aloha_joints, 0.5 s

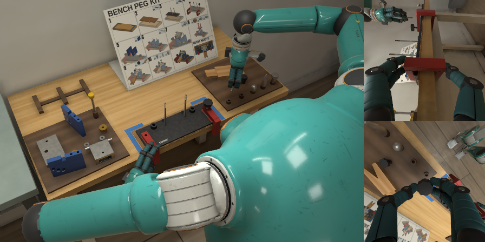R joints 79 68 -65 110 86 -86 -79, 452 -232 116, 0 -1 -100, -74 67 -1, 24, tips 0 -21 145, 12 19 146, -12 20 146. L joints 50 60 -98 96 -117 -52 168, 397 122 -8, 53 -85 0, 0 0 -100, 70, tips 0 45 145, 12 -43 147, -12 -42 147. Torso joints 461. Base. Camera -203 425 934, 54 -37 -75, -53 -85 3
[0.872, 1.053, -1.716, 1.673, -2.043, -0.910, 2.933, 0.56, 0.000, 0.045, 0.145, 0.012, -0.043, 0.147, -0.012, -0.042, 0.147, 1.382, 1.187, -1.136, 1.915, 1.501, -1.504, -1.379, 0.19, 0.000, -0.021, 0.145, 0.012, 0.019, 0.146, -0.012, 0.020, 0.146, 0.461, 0.000, 0.000, 0.000]

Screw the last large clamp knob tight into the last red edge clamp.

[0.872, 1.055, -1.715, 1.677, -2.042, -0.909, 2.931, 0.44, 0.000, 0.020, 0.142, 0.012, -0.026, 0.145, -0.012, -0.025, 0.145, 1.596, 0.911, -1.142, 1.832, 1.575, -1.641, -1.726, 0.07, 0.000, 0.000, 0.136, 0.012, 0.003, 0.140, -0.012, 0.004, 0.141, 0.461, 0.000, 0.000, 0.000]
